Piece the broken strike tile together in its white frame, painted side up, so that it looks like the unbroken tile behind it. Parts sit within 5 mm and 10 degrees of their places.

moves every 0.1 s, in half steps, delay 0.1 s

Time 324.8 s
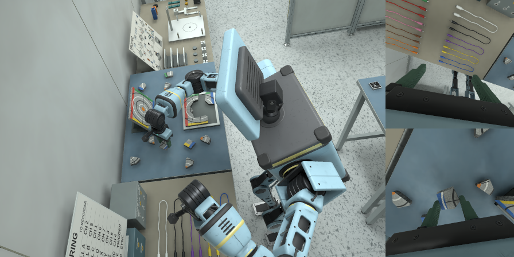C554 R422811458499600500415499552046e469768522 L472749331500600501481499598110e525722282

R581498583501472498500e568480592
R583500584501472498500e577472590
R582500582501470498500
R581500583501470498500
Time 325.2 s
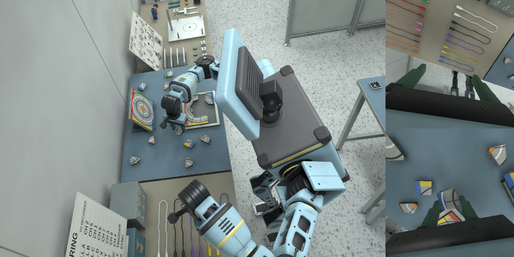C554 R440811476499600500406499533046e486763542 L472749332500600501481499598110e525722282

R583502584501470498500
R581502583498470499500
R581502583498472499500
R581502583501476498500
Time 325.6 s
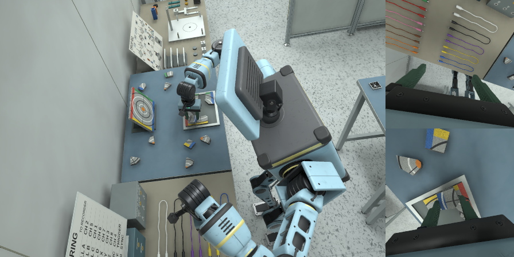C554 R456811492499600500401499513046e504755553 L472749332500600501481499598110e525722282

R575506575501480498500
R562508563500484500500
R548510548500490500500e572460503
R534510533500494500500
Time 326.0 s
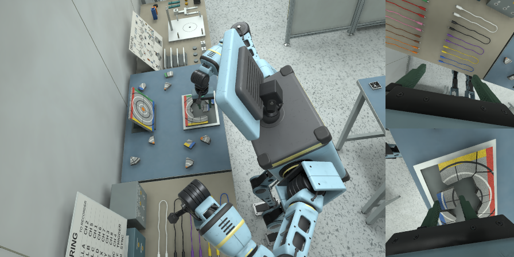C554 R473812509499600499400499497046e528739559 L472749332500600501481499598110e525722282

R519506520
R508502509
hold
hold
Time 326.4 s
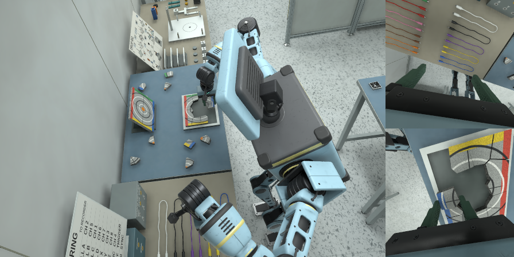C554 R478814513499600499400499494046e535736559 L472749332500600501481499598110e525722282

R498502499
R498506499
R500508500
R500510500
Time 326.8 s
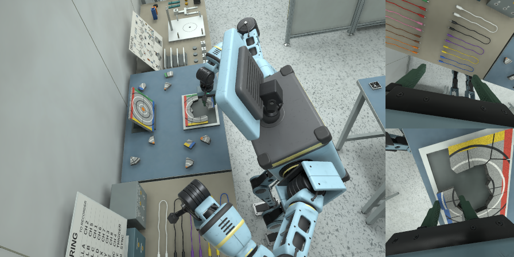C554 R478815513499600499400499494046e535736559 L472749332500600501481499598110e525722282

R500510500
R500510500
R500508500
R500508500
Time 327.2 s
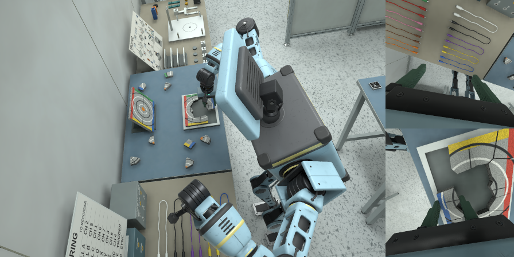C554 R478817513499600499400499494046e534736559 L472749332500600501481499598110e525722282

R500510500
R500510500
R501510502
R503508503
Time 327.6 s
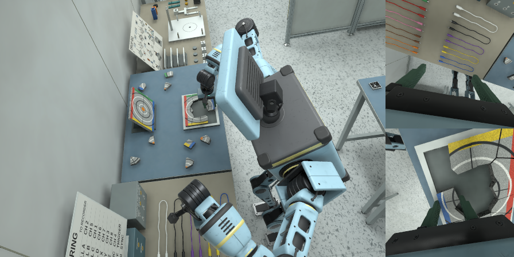C554 R478820514499600499400499494046e533737559 L472749332500600501481499598110e525722282

R501504502
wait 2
R500500500
hold
R500500500501500498516
hold
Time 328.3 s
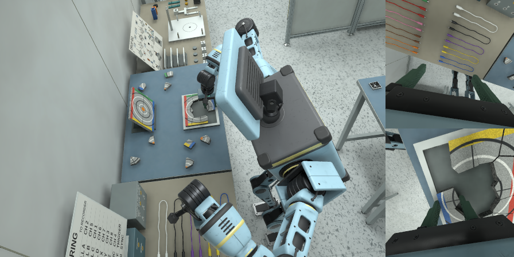C554 R478820514500600499400500494046e533737559 L472749332500600501481499598110e525722282

hold
hold
R500492500
R499478498500502500500
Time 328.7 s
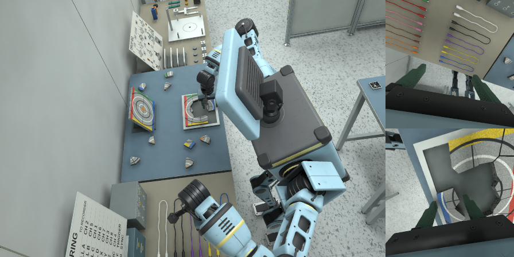C554 R478820514500600500400500494062e533737559 L472749332500600501481499598110e525722282

R493466481501506502500
R482464455500514500500
R470470426500524500500
R461482402500534500500
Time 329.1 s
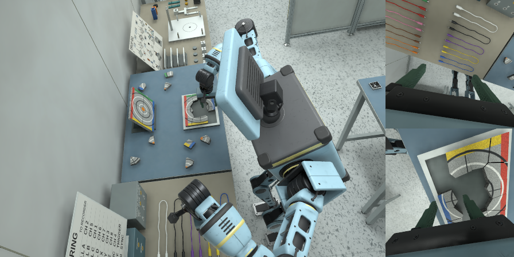C554 R475813507500600500400500502062e526741559 L472749332500600501481499598110e525722282

R455492386500542500500
R453498381500548500500
R453500381500552500500e364578433
R455500382498554499500
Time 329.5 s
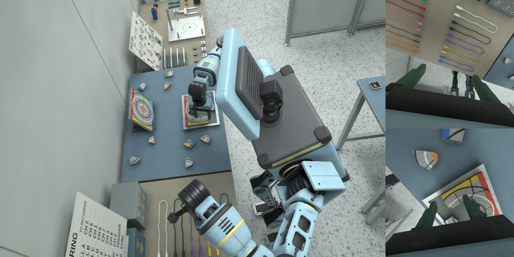C554 R465811482500600500406500535062e496760549 L472749332500600501481499598110e525722282

R457500382500554500500
R457500382500554500500
R455502382500552500500
R457504382500548500500e423524389
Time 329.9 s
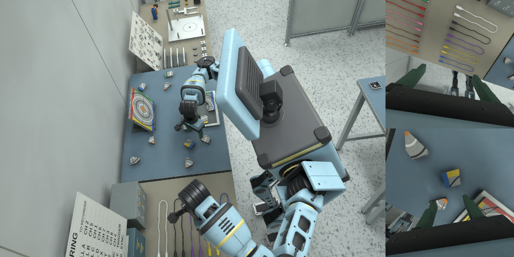C554 R455811457500600500428500570062e473771526 L472749332500600501481499598110e525722282

R460504392498540501500e438498403
R465506410498530501500e454490419
R472506433500520500500
R481506452499512502500
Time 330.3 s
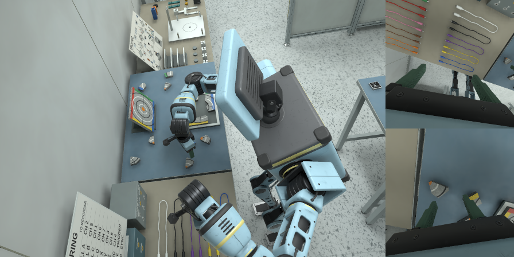C554 R447812435501600500450500586062e462771507 L472749331500600501481499598110e525722282

R490506472
R497504489498502499500
hold
R500500500
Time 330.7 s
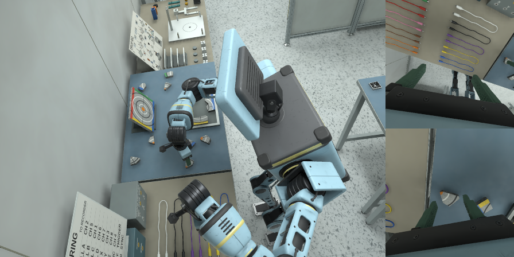C554 R445813429501600500454501589062e461771503 L472749332500600501481499598110e525722282

hold
R500508500
R500522500
R500532500
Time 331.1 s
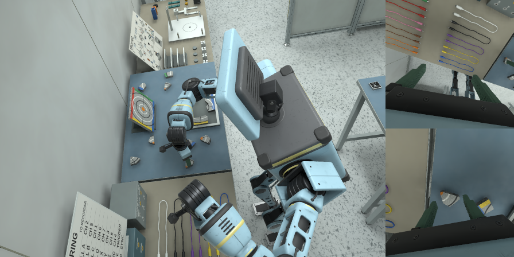C554 R445815429501600499453501588062e461773503 L472749331500600501481499598110e525722282

R499534502501500502500
R500532500
R500522500
R500512500
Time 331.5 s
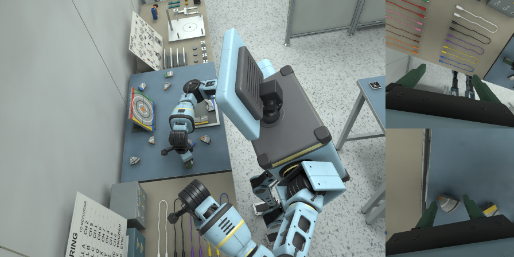C554 R445822429499600500453500588062e462776504 L472749332500600501481499598110e525722282

R500506500
hold
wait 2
R500500500500500500460
R500500500500500500460
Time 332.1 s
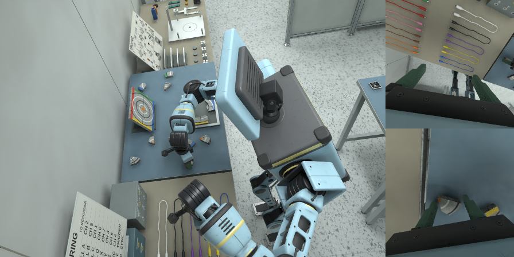C554 R445823429499600500453500588062e462776504 L472749332500600501481499598110e525722282

R500500500500500500460
R500500500500500500490
R500492500500500500490
R500478500500500500490
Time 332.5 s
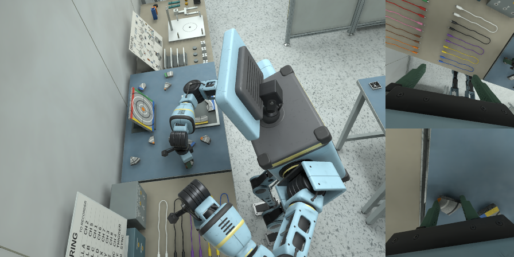C554 R445823429499600500453500589048e462776504 L472749332500600501481499598110e525722282

R501462511
R506454529500502500500
R513458559498506499500
R521470590501508498500e532476585
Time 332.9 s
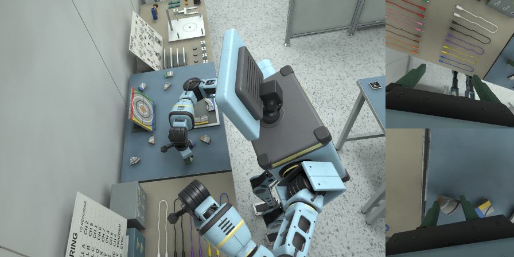C554 R446814434499600500454500589048e463772510 L472749331500600501481499598110e525722282

R524484606501510498500e547476598
R525494610500512500500e561478600
R526498613500514500500
R526498613501514498500
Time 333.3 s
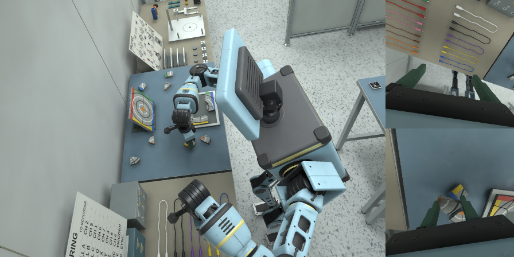C554 R451811457499600499462500593048e477767533 L472749332500600501481499598110e525722282

R527500611501514498500
R527500611500514500500
R526500613500516500500
R526500613501514498500
